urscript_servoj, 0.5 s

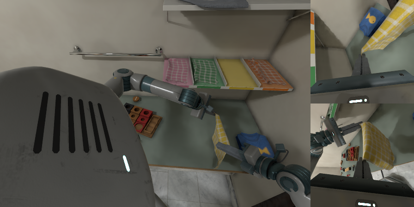R joints 31 59 -35 132 84 -51 58, 507 -143 235, 30 79 -53, 7 -58 -81, 2. L joints 80 25 -89 108 42 -62 -1, 696 -43 219, 60 -40 -69, -78 -8 -62, 2. Torso joints 720. Base. Camera 83 -110 834, 56 44 -71, 59 -80 -3
servoj([0.5410, 1.0235, -0.6058, 2.2965, 1.4646, -0.8957, 1.0133]) # right
rq_move(251) # right
servoj([1.3962, 0.4406, -1.5500, 1.8917, 0.7366, -1.0764, -0.0178]) # left
rq_move(251) # left
set_torso([0.720])
set_base([0.000, 0.000, 0.0000])

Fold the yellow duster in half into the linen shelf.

servoj([0.5060, 0.9154, -0.6864, 2.3455, 1.2184, -0.9282, 1.1290]) # right
rq_move(249) # right
servoj([1.3252, 0.5544, -1.5715, 1.9603, 0.6782, -0.9964, -0.0521]) # left
rq_move(255) # left
set_base([0.000, 0.000, 0.0005])
